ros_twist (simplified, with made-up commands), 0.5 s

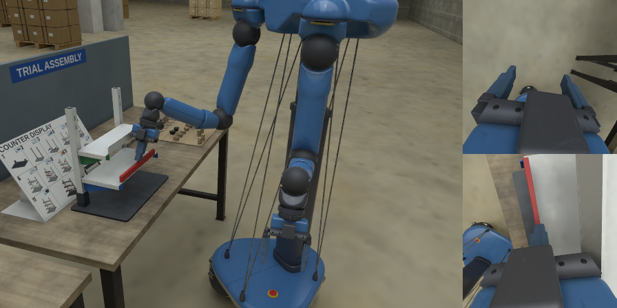R 561 -169 909, 36 12 -93, 69 -70 18, 0. L 377 513 862, 24 25 -94, 77 -64 3, 94. Base. Camera 906 1102 1537, -46 -78 -42, -87 49 4

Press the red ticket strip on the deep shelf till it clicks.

right_twist: {linear: {x: -0.038, y: 0.014, z: 0.043}, angular: {x: -0.03, y: -0.03, z: 0.00}}
right_gripper: {position: 0.000}
left_twist: {linear: {x: 0.000, y: 0.000, z: 0.000}, angular: {x: 0.00, y: 0.00, z: 0.00}}
left_gripper: {position: 0.094}
cmd_vel: {linear: {x: 0.000, y: 0.000}, angular: {z: 0.000}}
